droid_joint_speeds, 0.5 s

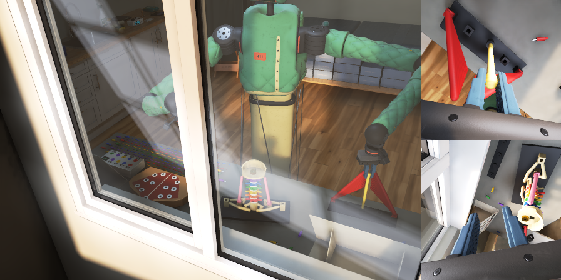R joints 50 44 -37 104 76 -86 115, 829 -233 1196, 25 45 -86, -90 -22 -38, 34. L joints 81 70 -98 105 83 -75 -131, 706 485 1018, -1 -1 -100, 22 -98 1, 15. Torso joints 859. Base. Camera 2169 186 2097, -82 -22 -53, -22 97 -7

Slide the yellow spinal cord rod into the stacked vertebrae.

[0.00, 0.00, 0.00, 0.00, 0.00, 0.00, 0.00, 0.69, 0.13, 0.04, 0.01, 0.06, 0.07, -0.12, 0.00, 1.00, 0.000, 0.000, 0.000, 0.000]
